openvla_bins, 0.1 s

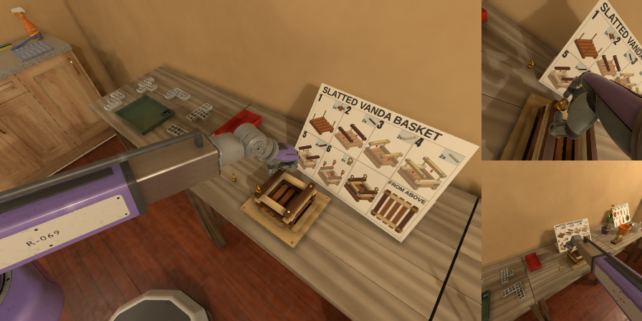R 131 25 784, 13 68 72, 82 -48 30, 16, tips 17 23 105, 17 72 105, 7 37 87, -8 32 78, -19 32 70. Base. Camera 1485, -14 -67 -73

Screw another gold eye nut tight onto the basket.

128 128 128 121 99 96 25 128 130 128 128 125 128 128 128 128 128 128 128 128 128 128 128 128 128
